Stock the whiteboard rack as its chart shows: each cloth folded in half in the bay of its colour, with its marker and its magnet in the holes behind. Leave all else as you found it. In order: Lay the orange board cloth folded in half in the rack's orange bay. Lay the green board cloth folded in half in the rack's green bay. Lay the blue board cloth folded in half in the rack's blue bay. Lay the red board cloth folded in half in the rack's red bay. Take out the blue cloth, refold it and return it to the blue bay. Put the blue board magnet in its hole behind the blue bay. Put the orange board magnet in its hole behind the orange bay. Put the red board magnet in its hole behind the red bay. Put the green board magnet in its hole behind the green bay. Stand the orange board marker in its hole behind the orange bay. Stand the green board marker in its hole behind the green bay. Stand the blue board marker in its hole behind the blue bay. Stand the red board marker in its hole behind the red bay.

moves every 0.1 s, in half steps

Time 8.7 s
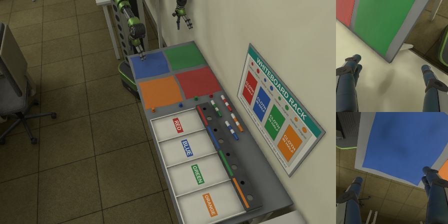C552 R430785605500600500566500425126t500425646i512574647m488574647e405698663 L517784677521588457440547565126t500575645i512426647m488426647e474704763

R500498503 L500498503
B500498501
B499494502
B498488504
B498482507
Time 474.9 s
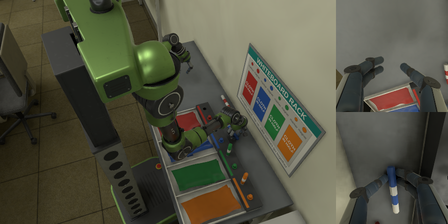C552 R581808443501600500406501465016t500483646i512516647m488516647e499732384 L510776546500600501597500477036t500527646i512474647m488475646e442733481

Rt500507497i500496498m500496498
Rt500511496i500493497m500494497
Rt500511496i500492497m500493497
Rm500492497
Rt500509497
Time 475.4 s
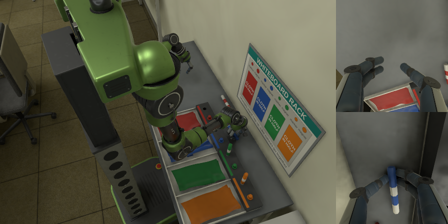C552 R581808443501600500406500465013t500485645i512516646m488516646e499732384 L510776546500600501597500477036t500527646i512474647m488475646e442733481

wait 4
R499492498
R499482498
R499468498
R499458498499500498500
R497452500498498497500
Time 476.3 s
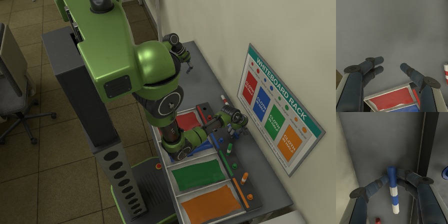C552 R581804443501600500406501465013t500485645i512516646m488516646e498732384 L510776546500600501597500477036t500527646i512474647m488475646e442733481

R493448500495496494500
R490448500493494488500
R487448502489494481500
R482448503485492476500
R478448504483490473500
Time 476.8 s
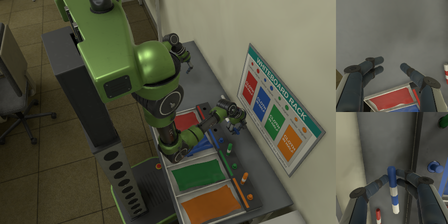C552 R580793443511599494408508461013t500485645i512516646m488516646e494733381 L510776546500600501597500477036t500527646i512474647m488475646e442733481

R475450506480490470500
R472454506479488468500
R473456507480488465500
R475456506481486467500
R473458507481486467500
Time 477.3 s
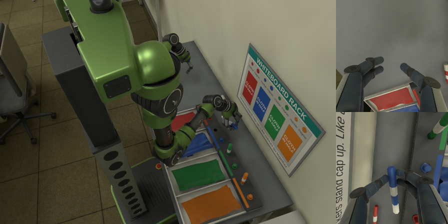C552 R575784444534592482416522451013t500485645i512516646m488516646e488734377 L510776546500600501597500477036t500527646i512474647m488475646e442733481

R472460506481484467500
R469460505481484467500
R469460505480482465500
R466462505480480465500
R465462506480480463500
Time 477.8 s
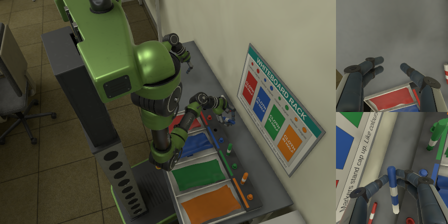C552 R570776446556580476427532439013t500485645i512516646m488516646e485734372 L510776546500600501597500477036t500527646i512474647m488475646e442733481

R464466504479478464500
R464470504479478464500
R465476503477478465500
R468482504477478465500
R470488502476478468500
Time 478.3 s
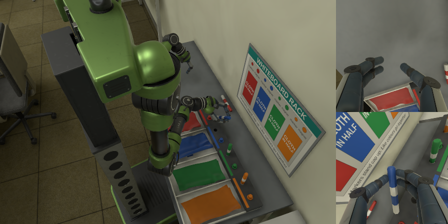C552 R563769447579556476450538422013t500485645i512516646m488516646e483733365 L510776546500600501597500477036t500527646i512474647m488475646e442733481

R471494504475478469500
R472498503473478470500
R472502503472478471500
R473504500472478471500
R474504502472478471500
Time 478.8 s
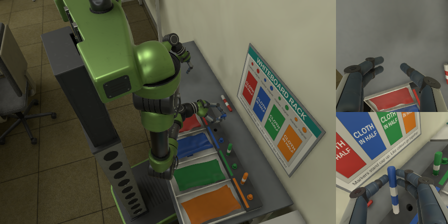C552 R558768448593533481471530409013t500485645i512516646m488516646e483733361 L510776546500600501597500477036t500527646i512474647m488475646e442733481

R476506500470478472500
R477508499470478472500
R477510499471478474500t500508498i500491497
R477510499471480477500
R480512497472482478500
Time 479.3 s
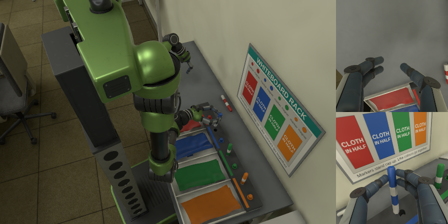C552 R554769448599513490488515402013t500485645i512515646m488516646e483732357 L510776546500600501597500477036t500527646i512474647m488475646e442733481

R484510499477484482500
R489510498482488486500
R493506500489492491500
R494504499494496495500
hold
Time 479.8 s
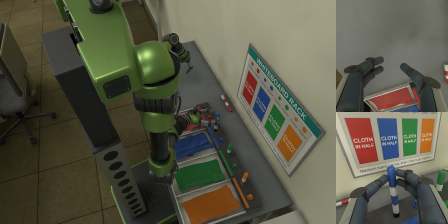C552 R551771449600501499499501400013t500484646i512515646m488515646e483732356 L510776546500600501597500477036t500527646i512474647m488475646e442733481

hold
R499498498
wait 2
R500502500
R503508500
R503512500
